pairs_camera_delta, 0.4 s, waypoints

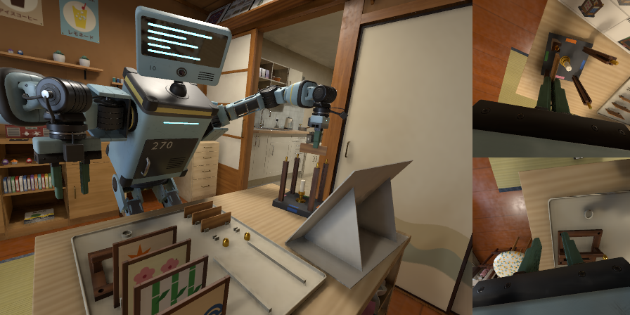R -374 75 491, -9 98 20, 65 -9 75, 36. L 339 -52 911, -9 98 19, -60 11 -80, 4. Base. Camera 360, 9 -98 -19

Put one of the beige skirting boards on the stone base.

R: position x=+0 y=+0 z=+0 | L: position x=-1 y=+11 z=+2 grip=-3 | base forward=+0 left=+0 turn_left=+0.0
